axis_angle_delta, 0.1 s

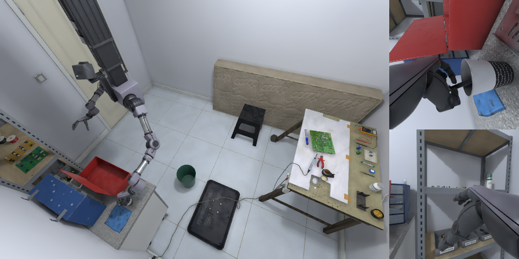R 458 -281 195, 67 47 -58, 74 -35 58, 96, tips 15 -12 123, 26 105 124, 5 106 125, -16 106 122, -40 102 103. L 612 575 103, 75 28 -60, -44 89 -14, 3, tips 15 -33 108, 22 -57 110, 5 -44 66, -12 -41 59, -27 -39 53. Base. Camera 420 1265 1419, -42 -44 -80, -65 75 -7

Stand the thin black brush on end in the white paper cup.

right thumb: 0.0 0.0 0.0
left position: 0.0 0.0 0.0; gripper: 1.5; thumb: 0.0 0.9 0.1; index: 0.1 -1.0 0.0; middle: 0.0 0.0 0.6; ring: 0.0 0.1 0.4; little: 0.0 0.1 0.5
base: 0.0 0.0 0.0
